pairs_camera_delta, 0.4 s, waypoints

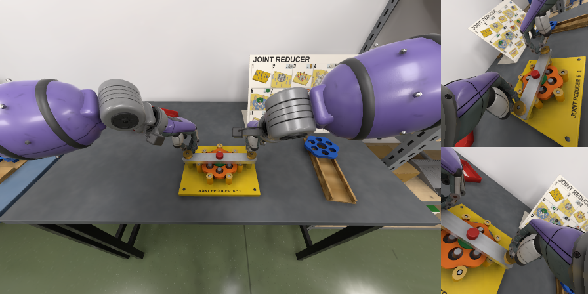R 96 12 452, 0 70 71, -1 -71 70, 0, tips 24 54 115, 24 63 125, 6 68 127, -10 40 65. L -102 12 456, -1 70 71, -63 55 -55, 0, tips 6 -53 116, 24 -60 125, 6 -60 125, -10 -41 56. Base. Head 0 45. Camera 414, 0 -71 -71

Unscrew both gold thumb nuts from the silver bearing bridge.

R: position x=+2 y=+7 z=-2 rotation rx=-0.5 ry=-27.5 rz=-27.6 grip=+36 thumb thumb_x=-17 thumb_y=-44 thumb_z=+10 index index_x=+0 index_y=+0 index_z=+0 middle middle_x=+0 middle_y=-5 middle_z=-2 ring ring_x=+0 ring_y=+0 ring_z=+0 | L: position x=+1 y=+6 z=-4 rotation rx=+0.2 ry=-26.9 rz=-27.4 grip=+6 thumb thumb_x=+9 thumb_y=+15 thumb_z=+7 index index_x=-1 index_y=+2 index_z=-1 middle middle_x=+0 middle_y=+1 middle_z=-1 ring ring_x=+0 ring_y=-1 ring_z=+2 | base forward=+0 left=+0 turn_left=+0.0 | head pan=+0.1 tilt=-0.1
